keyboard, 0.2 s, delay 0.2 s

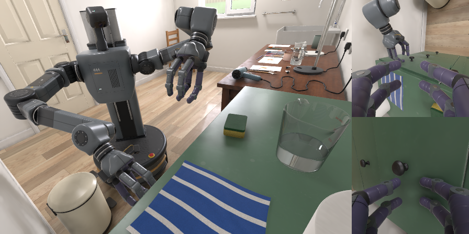R -117 463 311, 66 58 -47, 47 -81 -34, 36, tips 22 -27 176, 22 28 176, -22 28 176, -22 -27 176. L -3 239 538, -37 77 -52, 45 64 62, 36, tips 23 28 176, 22 -28 176, -22 -28 176, -22 28 176. Camera 1160, -4 52 86, 100 8 0

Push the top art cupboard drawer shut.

R> d1 s1 z3 index 0 -1 -1 middle 0 -1 -1
